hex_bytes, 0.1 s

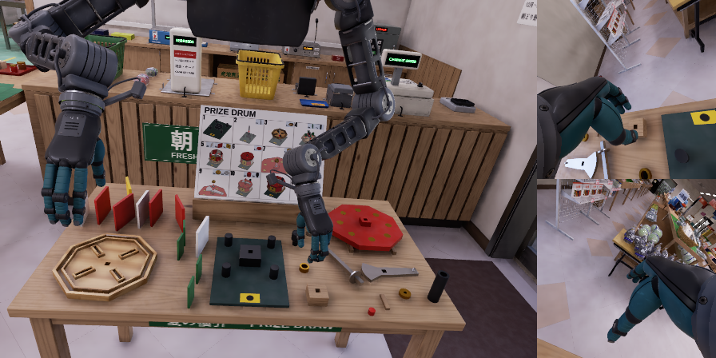R -264 342 517, 0 100 0, 5 0 -100, 96, tips 15 -12 123, 21 106 124, 4 106 125, -13 107 122. L 155 568 712, 0 100 3, -46 -2 89, 41, tips 15 -19 124, 23 -75 125, 7 -75 125, -10 -40 66. Base. Camera 1516, 5 47 88, 99 -10 0

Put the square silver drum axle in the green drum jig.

80080080080080080000080080080080080080080080080080080080073F8D090E80C8117BD920800800800800800800800800800800800800800800800
